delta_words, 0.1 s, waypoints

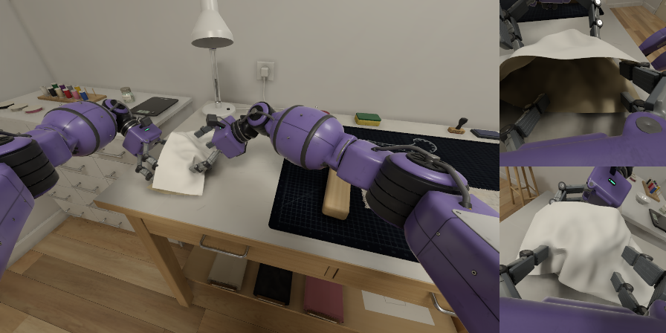R -166 370 517, -82 56 14, 8 -14 99, 128. L -235 410 509, 74 59 -31, -27 -15 -95, 128. Camera 429, 0 63 78, 100 0 0

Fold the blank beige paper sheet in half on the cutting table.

R left 5 down 13 away 4 tipnear 5 cw 1 tipright 1 open 1 L left 1 down 6 near 1 tipnear 1 close 1
